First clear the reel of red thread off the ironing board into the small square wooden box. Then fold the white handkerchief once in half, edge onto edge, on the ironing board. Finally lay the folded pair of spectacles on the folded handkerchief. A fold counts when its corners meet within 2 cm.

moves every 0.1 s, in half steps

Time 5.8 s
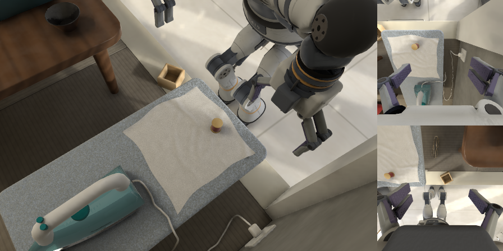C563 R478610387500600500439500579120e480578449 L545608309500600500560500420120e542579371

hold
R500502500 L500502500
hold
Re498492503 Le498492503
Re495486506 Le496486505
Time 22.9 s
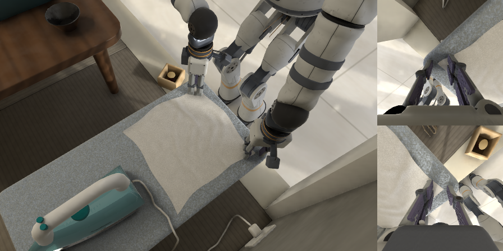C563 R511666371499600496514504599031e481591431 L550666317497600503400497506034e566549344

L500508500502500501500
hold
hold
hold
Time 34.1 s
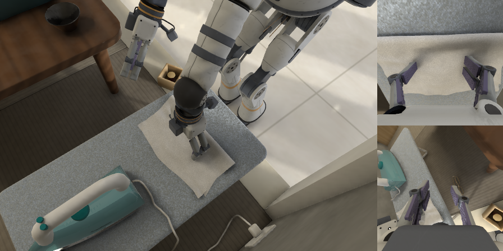C563 R464644368461579453488546588049e469572455 L505668327499600499561500421101e536568368

L544504532e518458496
L542504531e517464495
L541504532e517468495
L538506530e514474498
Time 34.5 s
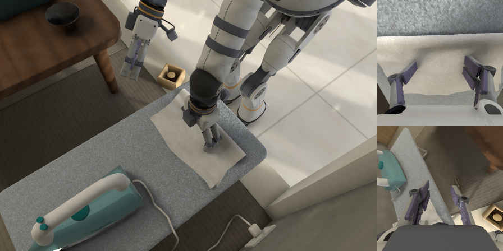C563 R464644368461579453488546588049e469572455 L513668333499600499561500421101e540560367

L531502525
L520484513
L510466503501498498495
L503456492501486498496
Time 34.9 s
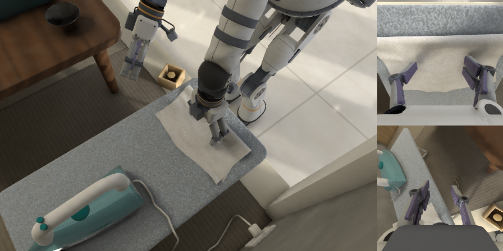C563 R464644368461579453488546588049e469572455 L516664335500600500562500421100e542555369

L502462484501472498492
L503478477501464498500
L504490475501462498492
L505498478500460500500
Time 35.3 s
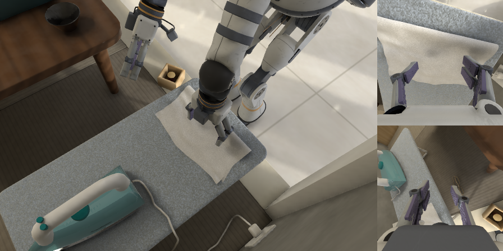C563 R464644368461579453488546588049e469572455 L517660331501600501580500440096e543553370

L504498475498460499488
L504498475500462497500
R500500500500498500500 L504498475500462497496e501508486
R502502497502494501500 L506498477500460500500
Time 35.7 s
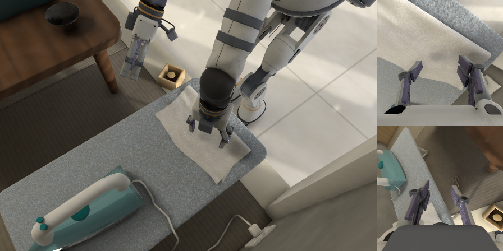C563 R464644368462579452487546588049e469572455 L518659326502600501593499464080e542555368

R505504494504488501500 L505498478500460500496
R509506489509478502500 L503498477500460500500
R511508486512470502497 L504498475498462499496
R514510483514468501500 L504498475498462499500
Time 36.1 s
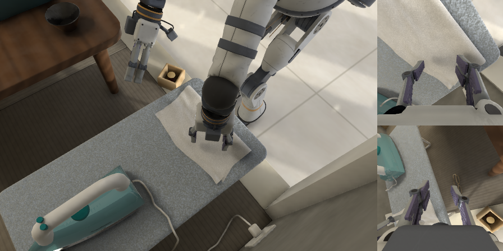C563 R466645365469582452472540587049e469572454 L519659321502600501600498492072e542557366

R515510481514466501496 L503498477500462500496
R515510481514464501500 L504498475501460498500
R515510481513464500500 L506498477501460498495
R515510481513466500500 L506498477498460499500
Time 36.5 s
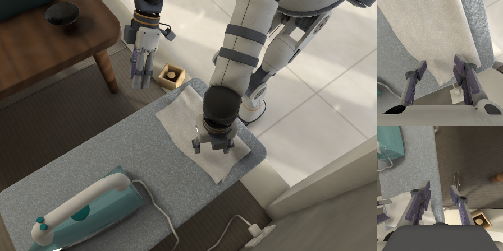C563 R469647362480587454451532581045e471572450 L520658316502600503598497521063e542560364

R515508481513466500496e502520484 L503498477498460499496
R516508482514464501500 L503498477498462499500
R514510483513464503500 L504498475500462500496
R514510483513466503500 L504496475500460500500
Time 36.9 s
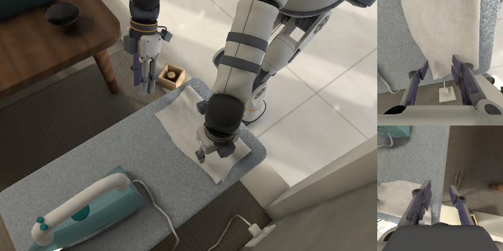C563 R472649358490591459432524569041e472576446 L521658311502600503588497547054e541562362

R514510483513466503497 L506498477501460498496
R514510483514464501500 L504498475498460499500
R514510483514464501500 L503498477498462499496
R515510481514466501500 L505498478500460500500
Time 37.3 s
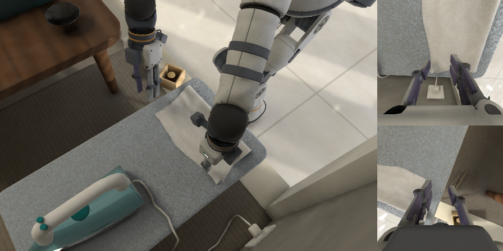C563 R475651355498594466418517554038e475580440 L521657307503600504574496567046e541565359

R515510481513466503497 L504498475500460500496
R514510483513464503500 L504498475501460498500
R514508483513466503500 L504498475501462498496
R514510483514466501500 L503498477498462499500
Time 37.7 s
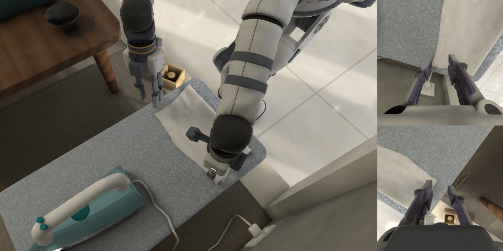C563 R478653351504597477406512531035e481585431 L522657302502600505549495587038e542569356

R515510481512466502497 L506500477498462499496
R514510483512466502500 L505498478500462500500
R511508483512470502500 L503498480500464500500
R510506487510478503500 L502498484500472500500
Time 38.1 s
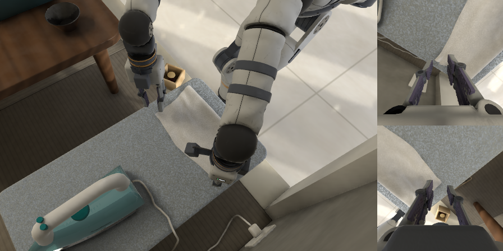C563 R481655348509599487401510510032e492590421 L523656297501600505524494597034e543571353

R506506492506484502500 L502498488498482499500
R502502497503492502500 L502500494500492500500
L500500497500498500500
hold
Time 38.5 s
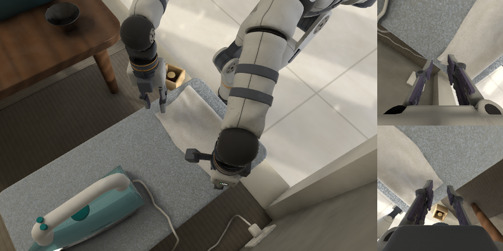C563 R481655347509599490401509505032e500593416 L523656296501600506519494598034e544572351

hold
hold
R500518497497500500500 L498518499
R500534497493500499500 L497534498
R501544498492500501500 L497544498
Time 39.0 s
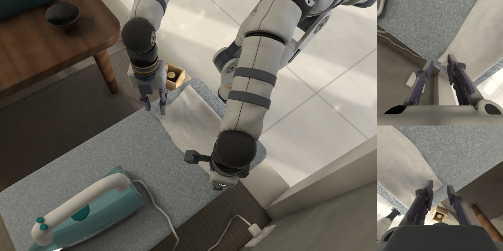C563 R481659347508599488400509505032e497594418 L523660296501600506519494598034e544575351

R501538498493500499500 L497538498
R501530498 L498530499
R500522500498500499492 L500522500500500500491e497518500
R500512500 L500512500e496512505
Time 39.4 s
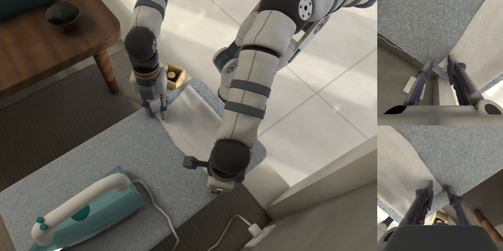C563 R481665346508598485401509504032e495597419 L523666295501600506519494598033e544579349

R500506500499500502484 L502508501500500500483
R504504498 L502508504
R508506499500500500478 L503508510500500500486
R509506502 L503508512
